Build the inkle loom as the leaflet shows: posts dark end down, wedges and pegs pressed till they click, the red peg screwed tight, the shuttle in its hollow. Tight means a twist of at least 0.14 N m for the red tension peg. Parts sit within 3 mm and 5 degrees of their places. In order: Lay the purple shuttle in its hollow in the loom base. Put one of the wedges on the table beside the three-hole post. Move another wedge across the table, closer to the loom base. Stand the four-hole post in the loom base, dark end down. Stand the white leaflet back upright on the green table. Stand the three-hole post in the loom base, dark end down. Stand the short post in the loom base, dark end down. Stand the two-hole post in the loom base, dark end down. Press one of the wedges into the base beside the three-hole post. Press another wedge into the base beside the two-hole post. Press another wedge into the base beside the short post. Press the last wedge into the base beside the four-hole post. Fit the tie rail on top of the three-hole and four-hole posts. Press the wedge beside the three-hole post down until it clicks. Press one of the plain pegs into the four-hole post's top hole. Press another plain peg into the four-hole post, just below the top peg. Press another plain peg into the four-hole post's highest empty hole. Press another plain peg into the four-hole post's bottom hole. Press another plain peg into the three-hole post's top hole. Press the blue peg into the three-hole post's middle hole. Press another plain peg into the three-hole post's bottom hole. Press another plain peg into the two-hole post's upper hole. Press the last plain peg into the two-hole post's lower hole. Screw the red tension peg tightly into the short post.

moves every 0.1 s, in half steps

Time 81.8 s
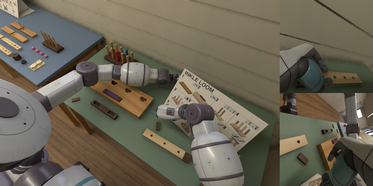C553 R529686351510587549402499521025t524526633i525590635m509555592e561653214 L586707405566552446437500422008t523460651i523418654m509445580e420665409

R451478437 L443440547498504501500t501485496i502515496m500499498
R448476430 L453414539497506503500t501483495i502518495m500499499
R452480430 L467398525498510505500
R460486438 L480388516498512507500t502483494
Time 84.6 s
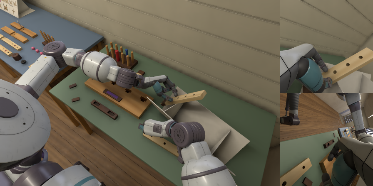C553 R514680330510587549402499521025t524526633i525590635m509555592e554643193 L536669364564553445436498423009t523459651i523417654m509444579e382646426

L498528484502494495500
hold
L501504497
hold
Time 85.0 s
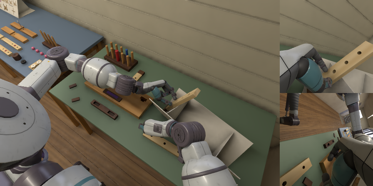C553 R514680330510587549402499521025t524526633i525590635m509555592e554643193 L536672362567552447438501422009t523459651i523417654m509444579e382652425

hold
hold
B499500500
B498500500
B496500500
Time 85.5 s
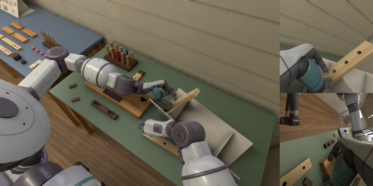C553 R514680330510587549402499521025t524526633i525590635m509555592e554643193 L536672362567552447438500422009t523459651i523417654m509444579e382652425

B495500500
B493500500
B493499500
B492499501
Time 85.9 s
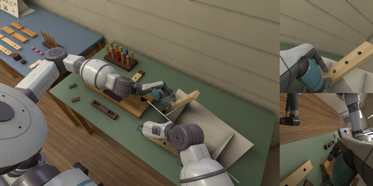C553 R512680328510587549402499521025t524526633i525590635m509555592e553643191 L534672360567552447438500422009t523459651i523417654m509444579e380652423

B491499501
B490500500
B489500500
B489500500
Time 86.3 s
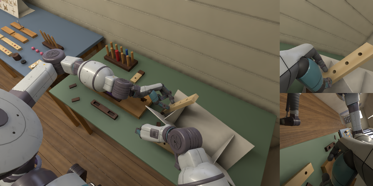C553 R510680325510587549402499521025t524526633i525590635m509555592e551643188 L532672357567552447438501422009t522459651i523417654m509444579e378652419

B489499501
B489499500
B488500501
Lt501488497i502510497 B488500500
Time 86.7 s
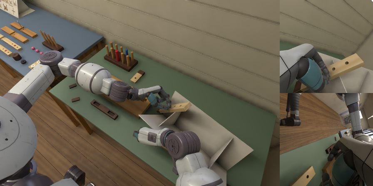C553 R508680321509587549402499521025t524526633i525590635m509555592e548643184 L530672353567552447438501422000t523448648i525431650m509444579e376652415

B489500501
Lt498514506i498489505m500502514 B503500500
Lt498511505i498492504
Lt499507504i499495503
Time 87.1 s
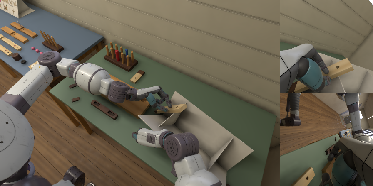C553 R507680321509587549402499521025t524526633i525590635m509555592e548643184 L529672353567552447438501422001t521456653i524424655m509446591e375652415

Lt500498501i500502501
Lt500495500i500504500
Lt500495500i500505500
Lt500496500i500505500
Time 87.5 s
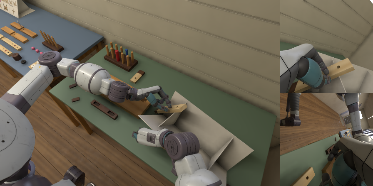C553 R507679321509587549402499521025t524526633i525590635m509555592e548643184 L529672353567552447438501422000t521451653i524428655m509446592e375652415

Lt500496500i500505500
Li501505500
Lt500499500i501505500
Rt500501501 Lt501489496i502513496m500500498
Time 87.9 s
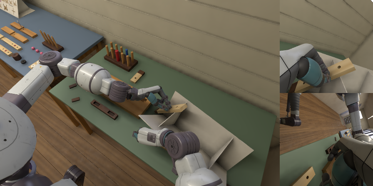C553 R507680321509587549402499521025t524526633i525590635m509555592e548643184 L529672353567552447438501422000t521450653i525432656m509446592e375652415

Lt502478492i504522491m500501496
Lt503473489i505526488
Lm500500496
Rt501500500 Lm500500496
